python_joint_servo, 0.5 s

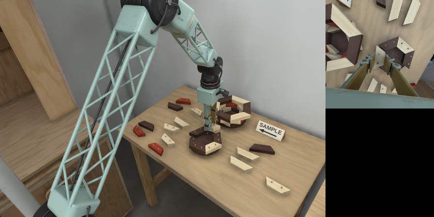R joints -7 41 101 0 38 88, 811 94 99, 0 0 -100, -99 -16 0, 37. Torso joints 155. Base. Camera 44 -459 927, 52 62 -60, 70 -71 -13
arm.servo_j([-0.122, 0.723, 1.758, -0.007, 0.664, 1.537])
arm.gripper.move(0.037)
torso.move(0.155)
base.move(0.000, 0.000, 0.000)

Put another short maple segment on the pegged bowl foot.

arm.servo_j([-0.122, 0.753, 1.778, -0.009, 0.613, 1.539])
arm.gripper.move(0.028)
